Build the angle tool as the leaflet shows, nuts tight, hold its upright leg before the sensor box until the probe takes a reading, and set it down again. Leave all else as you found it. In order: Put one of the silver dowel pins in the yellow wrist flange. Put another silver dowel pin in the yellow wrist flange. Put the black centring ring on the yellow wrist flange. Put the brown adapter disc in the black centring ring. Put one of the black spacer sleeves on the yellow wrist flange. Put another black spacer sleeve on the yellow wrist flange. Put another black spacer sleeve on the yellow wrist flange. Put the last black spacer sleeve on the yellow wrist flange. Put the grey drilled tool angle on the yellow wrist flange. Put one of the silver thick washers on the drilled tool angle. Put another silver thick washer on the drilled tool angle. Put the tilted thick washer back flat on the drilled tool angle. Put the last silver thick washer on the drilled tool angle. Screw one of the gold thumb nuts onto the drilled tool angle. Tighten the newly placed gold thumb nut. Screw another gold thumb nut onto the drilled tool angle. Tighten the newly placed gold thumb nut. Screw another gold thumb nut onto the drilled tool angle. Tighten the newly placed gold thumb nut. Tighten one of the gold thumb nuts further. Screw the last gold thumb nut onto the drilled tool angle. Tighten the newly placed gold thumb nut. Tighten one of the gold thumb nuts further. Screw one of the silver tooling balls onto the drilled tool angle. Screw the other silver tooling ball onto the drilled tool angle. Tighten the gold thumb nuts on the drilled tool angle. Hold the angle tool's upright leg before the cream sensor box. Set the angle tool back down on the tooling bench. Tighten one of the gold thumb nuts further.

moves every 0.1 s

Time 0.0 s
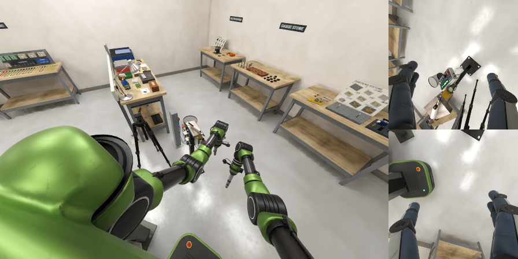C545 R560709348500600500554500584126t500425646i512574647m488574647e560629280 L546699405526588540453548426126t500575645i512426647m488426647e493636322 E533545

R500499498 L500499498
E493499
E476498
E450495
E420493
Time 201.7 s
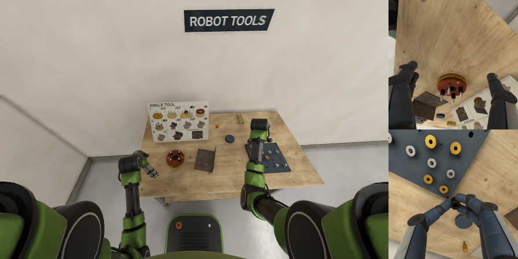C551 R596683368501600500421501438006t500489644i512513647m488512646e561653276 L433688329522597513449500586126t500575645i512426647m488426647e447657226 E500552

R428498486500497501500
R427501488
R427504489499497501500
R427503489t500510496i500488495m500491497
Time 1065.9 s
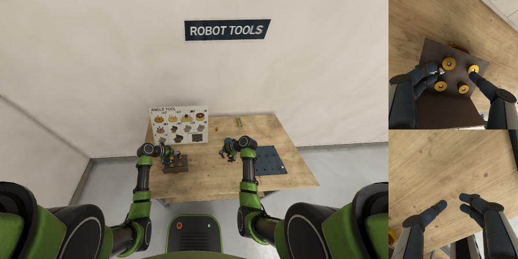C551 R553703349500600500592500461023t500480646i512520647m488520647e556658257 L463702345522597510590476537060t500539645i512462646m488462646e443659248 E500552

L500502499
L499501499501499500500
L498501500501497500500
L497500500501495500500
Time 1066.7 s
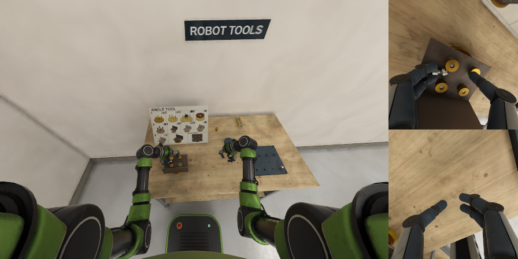C551 R553703349500600500592500461023t500480646i512520647m488520647e556658257 L461702346521597512586476545059t500539645i512462646m488463646e443659245 E500552

L496500501500489500500
L496500501500488500500
L496500501500487500500
L496499501501487500500
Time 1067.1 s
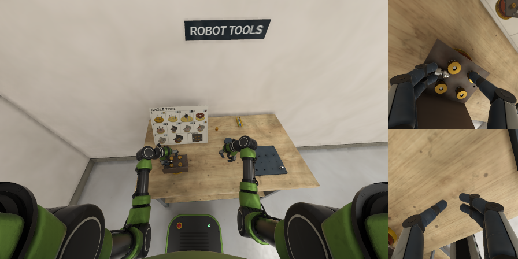C551 R553703349500600500592500461023t500480646i512520647m488520647e556658257 L460702346520597514579476556059t500539645i512462646m488462646e444659243 E500552

L496499501501486500500
L496499502501486500500
L496499502500486500500
L496500502500486500500
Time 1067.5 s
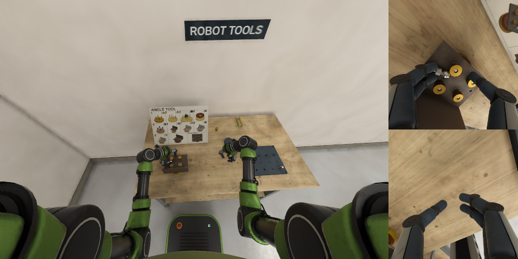C551 R553703349500600500592500461023t500480646i512520647m488520647e556658257 L459702347517597517570476567060t500539645i512462647m488462646e444659240 E500552

L496500502500487500500
L496500502501488500500
L497500502501490500500
L498500501
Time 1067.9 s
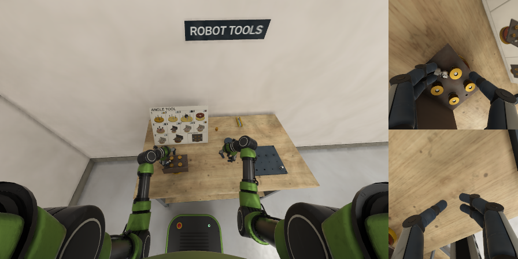C551 R553703349500600500592500461023t500480646i512520647m488520647e556658257 L457702348515597520561475576060t500539645i512462647m488462646e444659238 E500552

hold
hold
hold
hold
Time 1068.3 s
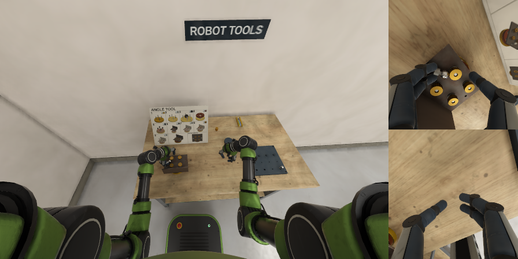C551 R553703349500600500592500461023t500480646i512520647m488520647e556658257 L457702348515597520559475577060t500539645i512462647m488462646e444659237 E500552

hold
L500500498
L501500498
L501500497
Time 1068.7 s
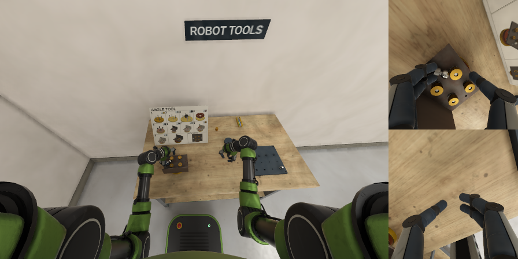C551 R553703349500600500592500461023t500480646i512520647m488520647e556658257 L457702348515597520559475577060t500539645i512462646m488462646e444658237 E500552

L501500497
L501500496
hold
L502500497
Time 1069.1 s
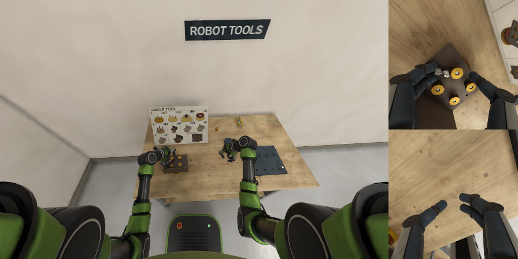C551 R553703349500600500592500461023t500480646i512520647m488520647e556658257 L458703347515597520559475577060t500539645i512462646m488462646e444658236 E500552

L502500497
hold
hold
L501500498
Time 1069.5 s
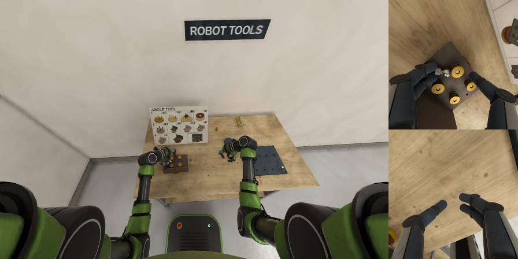C551 R553703349500600500592500461023t500480646i512520647m488520647e556658257 L458703347515597520559475577060t500539645i512462646m488462646e444658236 E500552

hold
hold
hold
hold
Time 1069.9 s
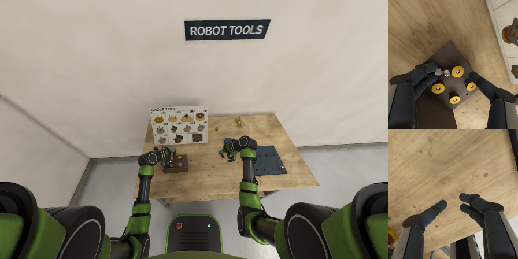C551 R553703349500600500592500461023t500480646i512520647m488520647e556658257 L458703346515597520559475577060t500539645i512462646m488462646e444658235 E500552

hold
L500496499499505502500
L500493499499511503500
L499491500499517504500
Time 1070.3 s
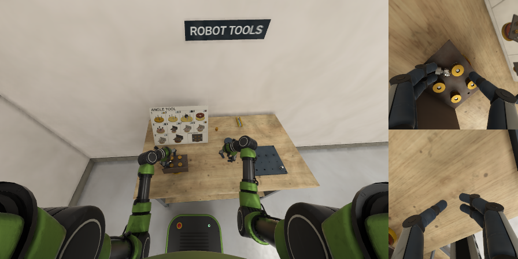C551 R553703349500600500592500461023t500480646i512520647m488520647e556658257 L458702346514597518565477573060t500539645i512462646m488462646e444658236 E500552

L499492500498521504500
L499493499498522505500
L499494499498522505500
L499496498499516504500
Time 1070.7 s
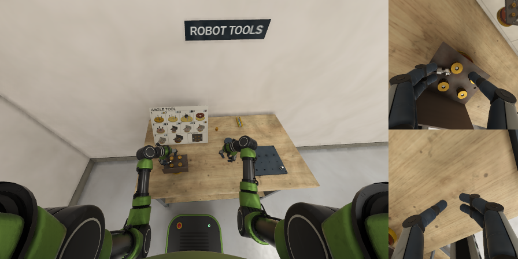C551 R553703349500600500592500461023t500480646i512520647m488520647e556658257 L458700346512598514581482556060t500539645i512462646m488462646e444659242 E500552

hold
hold
L500499499
hold
hold
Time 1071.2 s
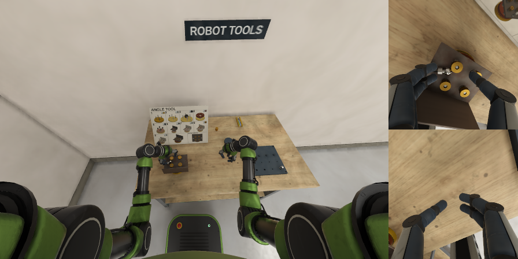C551 R553703349500600500592500461023t500480646i512520647m488520647e556658257 L458699346512598513584483552060t500539645i512462646m488462646e443659244 E500552

L500499499499507501500t500495500i500508500m500508500
L499498498498514503500i500510500m500510500
L498498498498520504500t500495500i500505500m500505500
L498498498498523505500t500495500i500505500m500504500
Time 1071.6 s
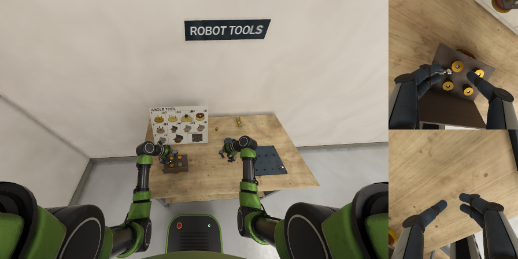C551 R553703349500600500592500461023t500480646i512520647m488520647e556658257 L458699346510599509591487540047t500534645i512469647m488469646e443659247 E500552

L498499498498523505500t500495500
L498499498498523505500t500499500i500501500m500501500
L498499497498523505500t500494499i500505499m500505499
L498500497498523505500t500498500i500501500m500501500
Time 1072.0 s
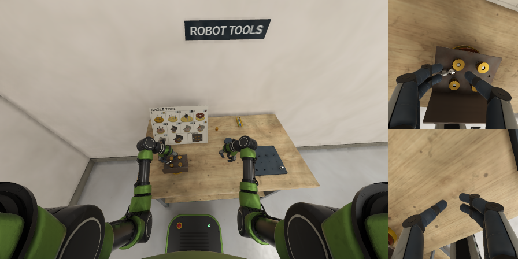C551 R553703349500600500592500461023t500480646i512520647m488520647e556658257 L457699345507600505598492516039t500529645i512473646m488473646e443658253 E500552

L498500496498523505500t500495499i500504499m500504499
L498501497498523505500t500501501i500499501m500499501
L498501496497523505500
L498501497497521505500
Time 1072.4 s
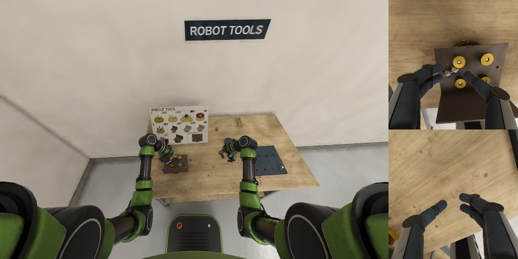C551 R553703349500600500592500461023t500480646i512520647m488520647e556658257 L456700344502600502600498491039t500529646i512473647m488472647e443657258 E500552

L498501497498515503500i500499500
L498500498499509502500
L499500498
hold
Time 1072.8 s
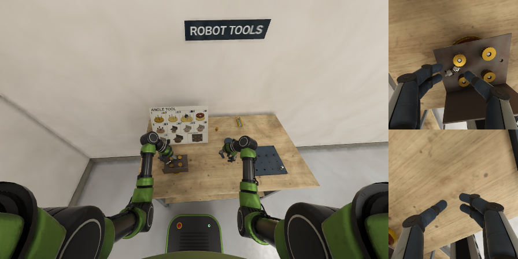C551 R553703349500600500592500461023t500480646i512520647m488520647e556658257 L456700344500600500598500480040t500529646i512472647m488472647e443657261 E500552

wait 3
L500500500
L500502500
L499504499
L499506498
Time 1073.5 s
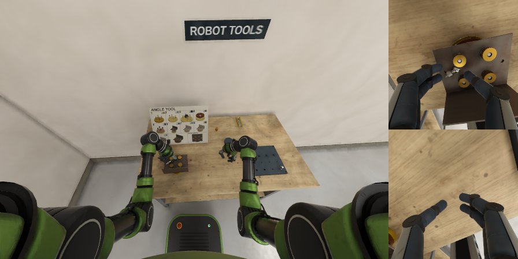C551 R553703349500600500592500461023t500480646i512520647m488520647e556658257 L456701344500600500598500480040t500529646i512472647m488472647e443657261 E500552

L499508498
L499509498
L499510499
L499509499
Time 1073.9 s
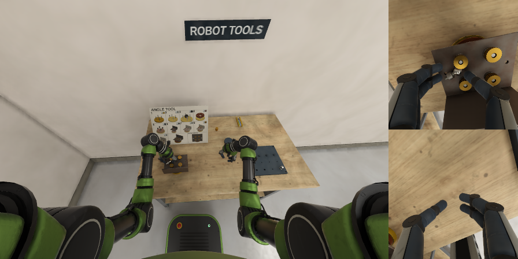C551 R553703349500600500592500461023t500480646i512520647m488520647e556658257 L456704343500600500598500480040t500529646i512472647m488472647e443657261 E500552

L499507499
L499505499
hold
hold
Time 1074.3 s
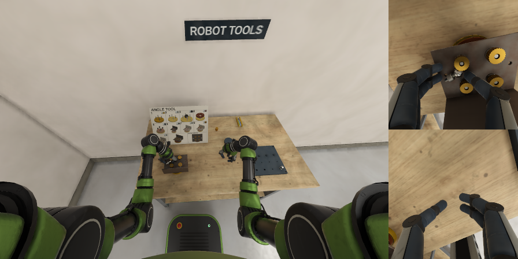C551 R553703349500600500592500461023t500480646i512520647m488520647e556658257 L455705344500600500598500480040t500529646i512472647m488472647e443657261 E500552

hold
hold
hold
hold
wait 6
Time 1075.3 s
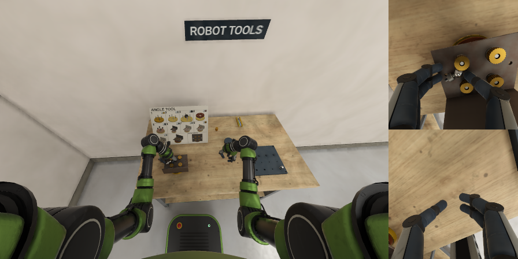C551 R553703349500600500592500461023t500480646i512520647m488520647e556658257 L455705344500600500598500480040t500529646i512472647m488472647e443657261 E500552

hold
hold
hold
hold
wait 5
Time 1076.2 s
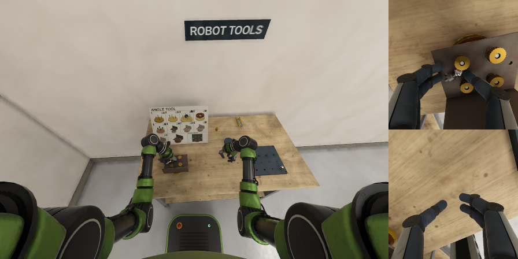C551 R553703349500600500592500461023t500480646i512520647m488520647e556658257 L455705344500600500598500480040t500529646i512472647m488472647e443657261 E500552

hold
hold
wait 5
L501500499
hold
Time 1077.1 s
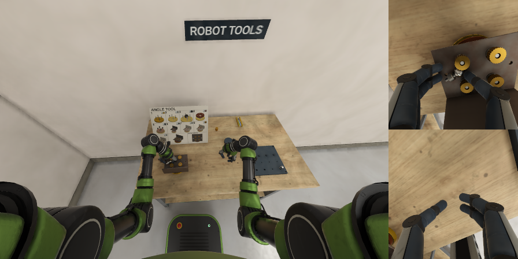C551 R553703349500600500592500461023t500480646i512520647m488520647e556658257 L455705344500600500598500480040t500529646i512472647m488472647e443657261 E500552

hold
hold
hold
hold
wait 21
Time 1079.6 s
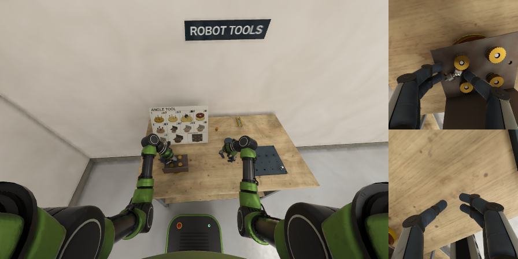C551 R553703349500600500592500461023t500480646i512520647m488520647e556658257 L456705343500600500598500480040t500529646i512472647m488472647e443657261 E500552

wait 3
Lt500499500i500501500m500502500
Lt500495500i500505500m500506500
hold
Lt500495500i500505500m500506500
Lt500499500i500501500m500502500
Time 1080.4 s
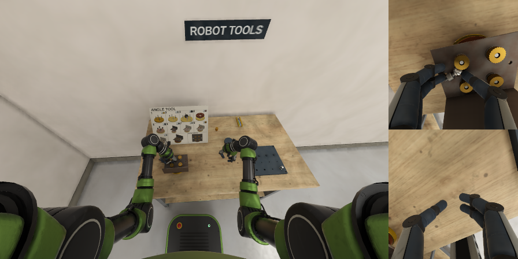C551 R553703349500600500592500461023t500480646i512520647m488520647e556658257 L456705343500600500598500480030t500524646i512477647m488478647e443657261 E500552

Lt500495499i500504499m500504499
Lt500494498i500505498m500505498
Li500505499
Lt500496499
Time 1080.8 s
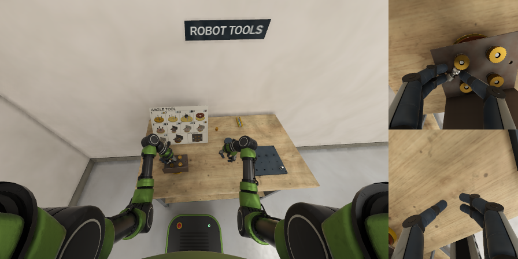C551 R553703349500600500592500461023t500480646i512520647m488520647e556658257 L456705343500600500598500480021t500520644i512482645m488481645e443657261 E500552

Lt500502501i500498501m500498501
Lt500499500i500499500m500501500
Lt500502501i500499501m500498501
Lt500498500i500502500m500501500
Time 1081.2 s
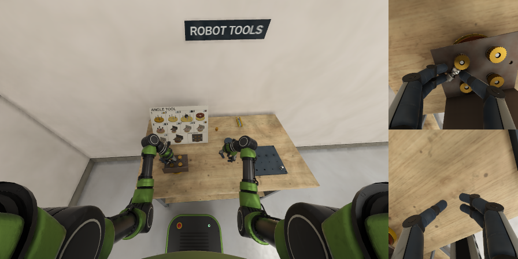C551 R553703349500600500592500461023t500480646i512520647m488520647e556658257 L456705343500600500598500480023t500520645i512481646m488480646e443657260 E500552

L500499500t500497499i500503499m500503499
Lt500496499i500503499
hold
Lt500499500m500502500
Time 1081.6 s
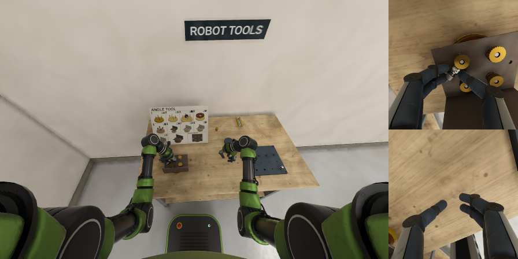C551 R553703349500600500592500461023t500480646i512520647m488520647e556658257 L456705344500600500598500480018t500517644i512484645m488481645e443657261 E500552

Li500500501
Lt500501501i500499501m500501501
Li500498501m500500501
hold
Lt500501500
Li500499500
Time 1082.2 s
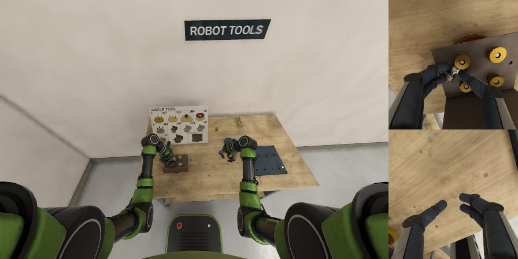C551 R553703349500600500592500461023t500480646i512520647m488520647e556658257 L456705344500600500598500480021t500519645i512482646m488480647e443657261 E500552

L499499500i500499500
L498499499
L497499499
hold
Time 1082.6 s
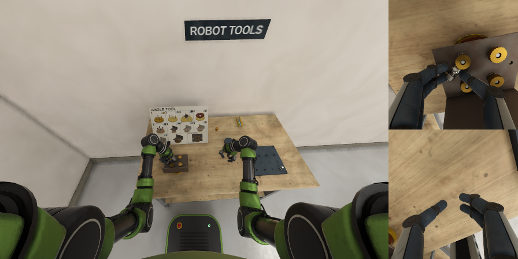C551 R553703349500600500592500461023t500480646i512520647m488520647e556658257 L455705344500600500598500480022t500520645i512481646m488481647e443657261 E500552

L497500499
hold
L497500500t500501501i500499500m500499500
hold
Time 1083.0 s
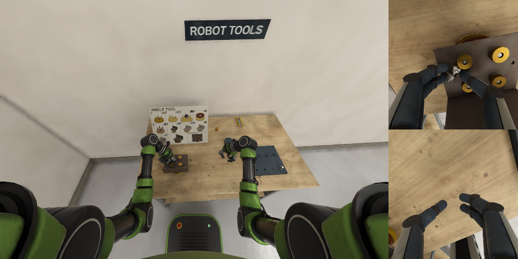C551 R553703349500600500592500461023t500480646i512520647m488520647e556658257 L454705344500600500598500480022t500520645i512481646m488481647e443657261 E500552

hold
L499500499
hold
hold
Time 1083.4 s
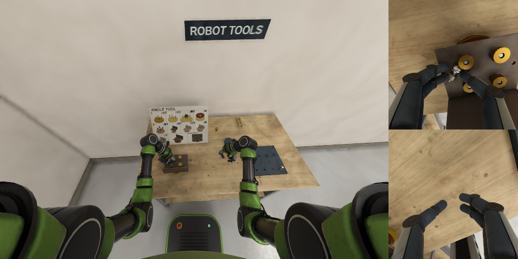C551 R553703349500600500592500461023t500480646i512520647m488520647e556658257 L454705344500600500598500480024t500521646i512480646m488480647e442657261 E500552

hold
Lt500499500i500501500m500501500
Lt500494500i500505500m500505500
hold
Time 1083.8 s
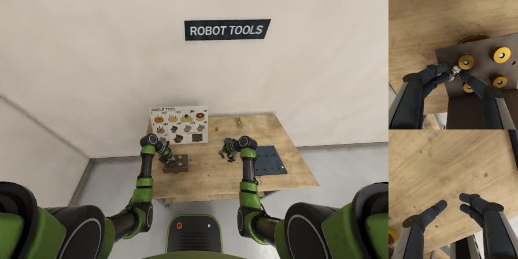C551 R553703349500600500592500461023t500480646i512520647m488520647e556658257 L454705344500600500598500480021t500520646i512482647m488481647e442657261 E500552

Li500505500m500505500
Lt500496499i500502499m500503499
Lt500494498i500504499m500505499
Lt500494498i500504499m500505498
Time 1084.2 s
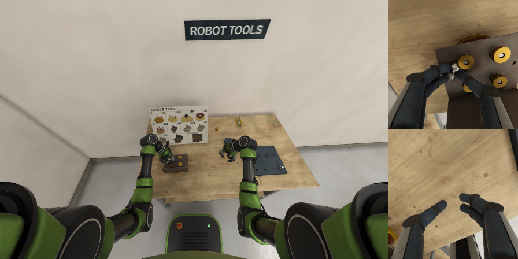C551 R553703349500600500592500461023t500480646i512520647m488520647e556658257 L454705344500600500598500480011t500514645i512486646m488485646e442657261 E500552

hold
hold
hold
Lm500502500
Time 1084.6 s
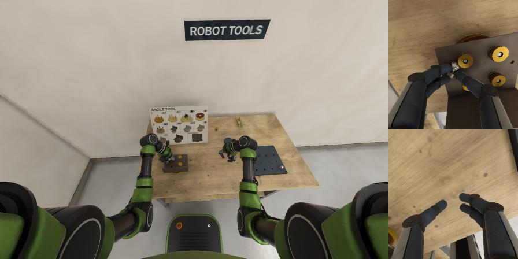C551 R553703349500600500592500461023t500480646i512520647m488520647e556658258 L454704344500600501598500480006t500511644i512488646m488488645e442657262 E500552

Lt500499500
hold
Li500501500m500501500
Lt500499500
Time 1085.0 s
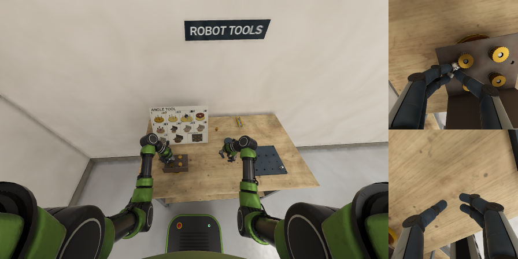C551 R553703349500600500592500461023t500480646i512520647m488520647e556658257 L454704344500600501598500480006t500511644i512488646m488488645e442657261 E500552

hold
hold
Lt500499500
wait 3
L500502499
L500501499t500503501i500498500m500498501
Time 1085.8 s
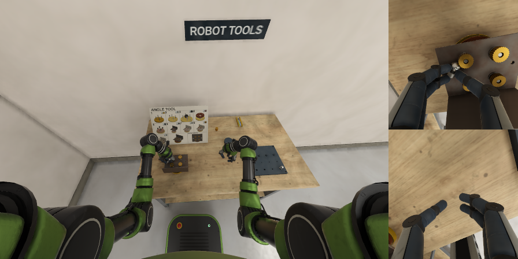C551 R553703349500600500592500461023t500480646i512520647m488520647e556658257 L454704344500600500598500480007t500511644i512488646m488488645e442657261 E500552

L500500498t500509501i500493500m500493501
L500499498t500512501i500490500m500490501
L500497499
L499496499
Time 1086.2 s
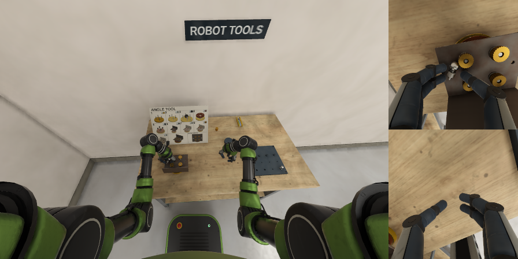C551 R553703349500600500592500461023t500480646i512520647m488520647e556658257 L454704344500600500598500480027t500523645i512479646m488478647e443657261 E500552

hold
hold
Lt500501501
hold
hold
hold
hold
Lt500501500
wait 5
L499500500
L499502502t500501499
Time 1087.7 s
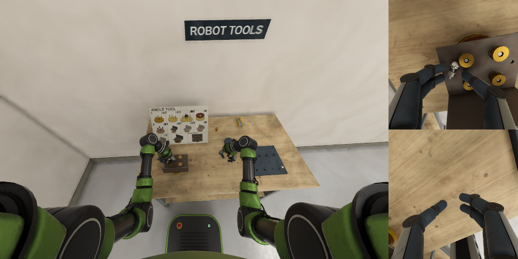C551 R553703349500600500592500461023t500480646i512520647m488520647e556658257 L454704344500600500598500480030t500524646i512478646m488477647e442657261 E500552

L498503503
Lt500499500
L499502501
hold
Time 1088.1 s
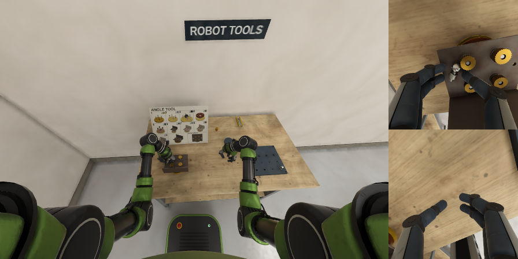C551 R553703349500600500592500461023t500480646i512520647m488520647e556658257 L453705345500600500598500480030t500524645i512478646m488477647e442657262 E500552

hold
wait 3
Lt500495500i500508500m500505500
Li500509500
Lt500495500i500504500m500505500
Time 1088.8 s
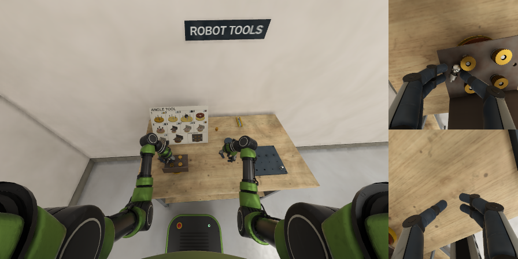C551 R553703349500600500592500461023t500480646i512520647m488520647e556658257 L453705345500600500598500480022t500520646i512483646m488480647e442657262 E500552

Lt500495500i500504500m500505500
Lt500495500m500505500
Lt500497499m500502499
Lt500498500m500503500
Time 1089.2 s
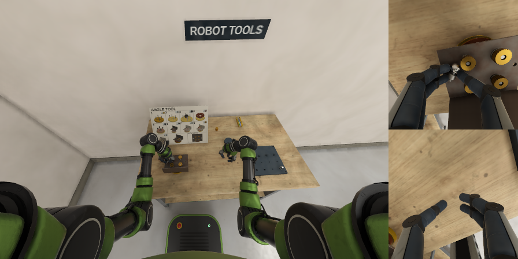C551 R553703349500600500592500461023t500480646i512520647m488520647e556658257 L453705345500600500598500480013t500515645i512486646m488485647e442657262 E500552

Lt500497499i500502499m500503499
Lt500499500i500501500m500502500
Lt500497499i500502499m500502499
Lt500501500i500499500m500499500
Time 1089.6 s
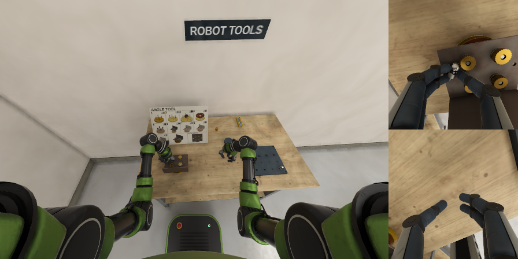C551 R553703349500600500592500461023t500480646i512520647m488520647e556658257 L453705345500600500598500480011t500514645i512487646m488486646e442657262 E500552

Lt500497499i500502499m500502499
Lt500495498i500503499m500504499
hold
hold
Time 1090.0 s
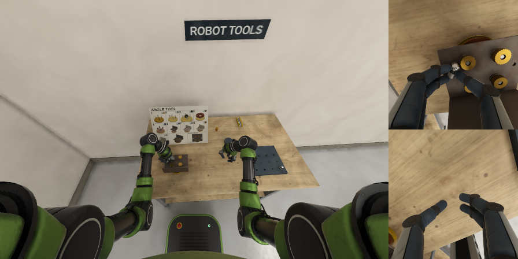C551 R553703349500600500592500461023t500480646i512520647m488520647e556658257 L453704345500600500598500480007t500511644i512488646m488487646e442657262 E500552

Lt500498500
hold
L499503499
hold
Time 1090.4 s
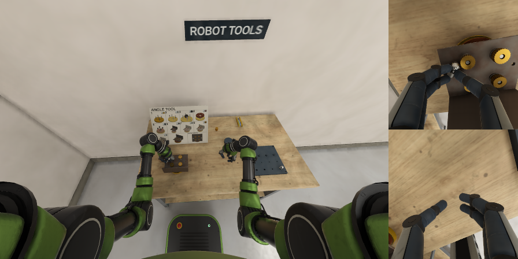C551 R553703349500600500592500461023t500480646i512520647m488520647e556658257 L453704345500600500598500480005t500511644i512488645m488488646e442657262 E500552

hold
hold
hold
hold
